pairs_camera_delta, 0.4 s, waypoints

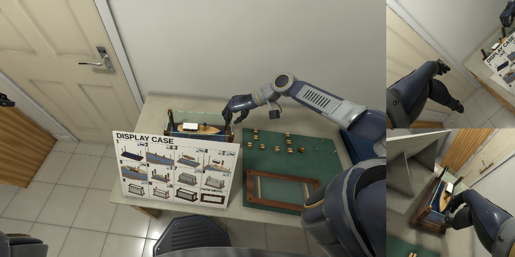R 161 -31 697, -8 57 82, -98 -19 4, 13, tips 15 33 124, 24 61 126, 6 61 125, -10 40 66, -22 39 59. L -453 -10 374, 8 38 92, -36 87 -33, 96, tips 15 12 123, 21 -106 124, 4 -106 125, -13 -107 122, -28 -104 102. Base. Head -9 56. Camera 1540, 0 -55 -83

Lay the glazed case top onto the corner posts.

R: position x=+0 y=-20 z=-31 grip=+1 thumb thumb_x=+0 thumb_y=+0 thumb_z=+0 index index_x=+0 index_y=+1 index_z=+0 middle middle_x=+0 middle_y=+0 middle_z=+0 ring ring_x=+0 ring_y=+0 ring_z=+0 little little_x=+0 little_y=+0 little_z=+0 | L: position x=+0 y=-20 z=-31 | base forward=+0 left=+0 turn_left=+0.0
